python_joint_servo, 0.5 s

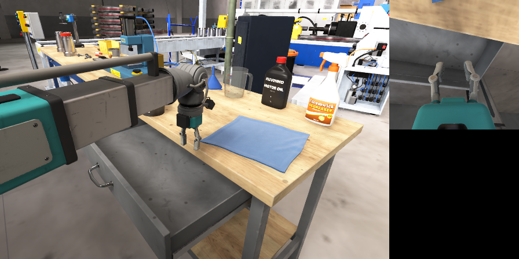R joints 75 101 94 0 -90 1, 227 -652 943, 0 0 -100, -97 -24 0, 36. Torso joints 639. Camera -212 -296 1277, 68 -58 -45, -64 -77 2
arm.servo_j([1.306, 0.101, 0.094, 0.002, -1.566, 0.018])
arm.gripper.move(0.036)
torso.move(0.639)

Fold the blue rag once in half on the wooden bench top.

torso.move(0.628)
